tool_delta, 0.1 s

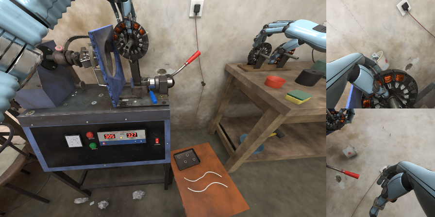R 390 115 472, -4 80 59, -50 -53 69, 70, tips 16 46 128, 25 132 128, 7 133 127, -11 133 122, -27 136 106. L -136 57 576, 0 100 9, -2 9 -100, 16, tips 17 -70 128, 25 -104 127, 6 -103 127, -11 -102 122, -28 -103 106. Camera 1227, 0 65 76, 100 0 0

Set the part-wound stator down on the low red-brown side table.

R500499499500500500499t500500500i500500500m500500500r500500500l500500500 L501503493500500500485t500485495i498512496m501506498r500503499l501501500
